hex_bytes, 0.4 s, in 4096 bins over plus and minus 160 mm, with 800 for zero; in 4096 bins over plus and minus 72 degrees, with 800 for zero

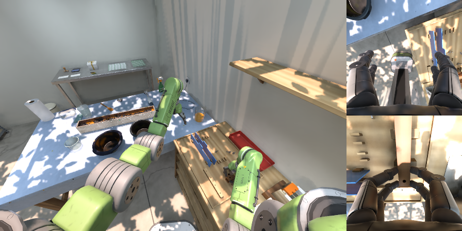R 348 751 254, 0 100 0, 40 0 -92, 20, tips 18 -18 146, 18 18 146, -18 18 146, -18 -18 146. L 2 540 519, 0 100 0, 100 0 6, 126, tips 18 74 147, 18 -74 147, -18 -74 147, -18 74 147. Base. Camera 833, 0 69 73, 100 0 0

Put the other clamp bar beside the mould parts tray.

7FF808819800800800F588008008008008008008008008008008008007FE7FB7FE800800800000800800800800800800800800800800800800800800800
